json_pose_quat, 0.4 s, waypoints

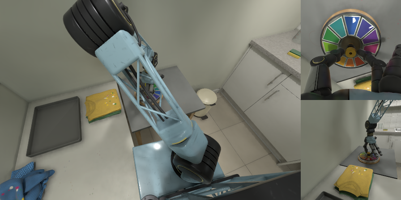R 613 52 77, 1 1 -100, -91 42 0, 37, tips 0 -31 176, 30 125 157, 0 28 179, -30 125 157. Camera 9 187 825, 55 -13 -83, -23 -97 0
{"arm": {"position": [0.613, 0.052, 0.077], "rotation": [0.006, -0.539, 0.843, 0.001], "gripper": 0.037, "thumb": [0.000, -0.031, 0.176], "index": [0.030, 0.125, 0.157], "middle": [0.000, 0.028, 0.179], "ring": [-0.030, 0.125, 0.157]}}

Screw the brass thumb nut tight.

{"arm": {"rotation": [0.005, -0.694, 0.720, 0.002], "thumb": [0.000, -0.032, 0.176], "middle": [0.000, 0.028, 0.178]}}
